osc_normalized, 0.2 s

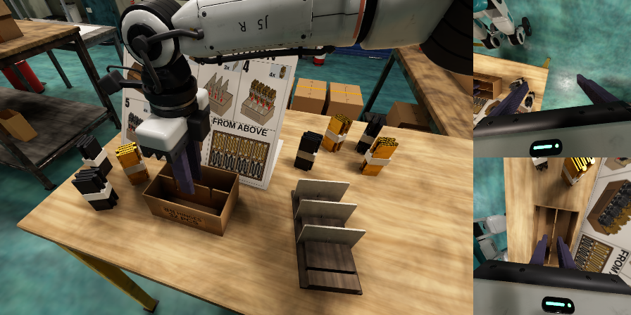R 422 69 83, -1 0 -100, 93 -36 -1, 25. L 376 461 256, 0 0 -100, 0 100 0, 128. Base. Head -3 45. Camera 151 -4 415, 71 -4 -71, -5 -100 0

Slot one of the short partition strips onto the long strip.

[-0.003, -0.020, 0.192, 0.000, 0.000, 0.000, 0.61, 0.000, 0.000, 0.000, 0.000, 0.000, 0.000, -1.00, 0.000, 0.000, 0.000, 0.000, 0.000]
